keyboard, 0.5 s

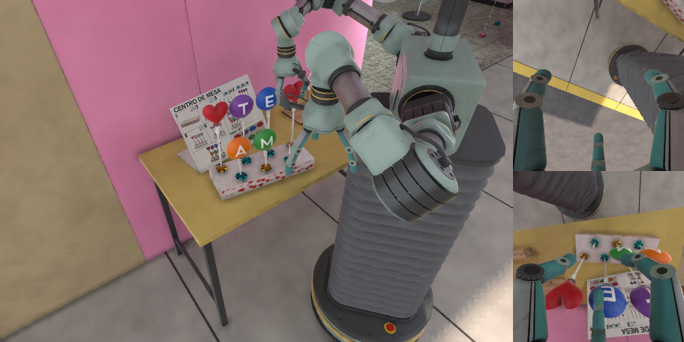R 86 606 1070, 5 100 -1, -100 5 5, 73, tips 0 -45 146, 39 22 146, -39 22 147. L 124 505 615, 0 100 0, 1 0 100, 142, tips 0 82 146, 71 -41 147, -71 -41 147. Base. Camera 988, -3 66 75, 100 4 0

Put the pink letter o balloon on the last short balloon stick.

R> d63 r25 w95 q1 j1 z3 index 1 1 0 middle -1 1 0
